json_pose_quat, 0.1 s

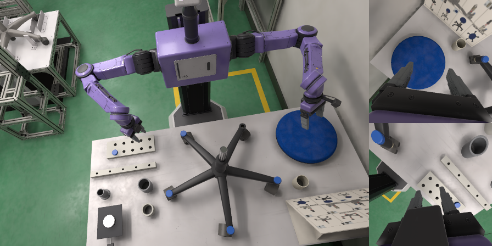R 366 -328 184, 9 15 -99, 82 -57 -1, 46. L 458 471 251, 36 21 -91, 50 -86 0, 84. Base. Camera 862 -68 1211, -45 -3 -89, 13 99 -9
{"right": {"position": [0.366, -0.328, 0.184], "rotation": [0.045, -0.883, -0.462, -0.074], "gripper": 0.046}, "left": {"position": [0.458, 0.471, 0.251], "rotation": [0.056, -0.943, -0.255, -0.206], "gripper": 0.084}, "base": [0.000, 0.000, 0.000]}

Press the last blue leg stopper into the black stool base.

{"right": {"position": [0.366, -0.383, 0.180], "rotation": [0.050, -0.877, -0.469, -0.087], "gripper": 0.047}, "left": {"position": [0.458, 0.472, 0.251]}}
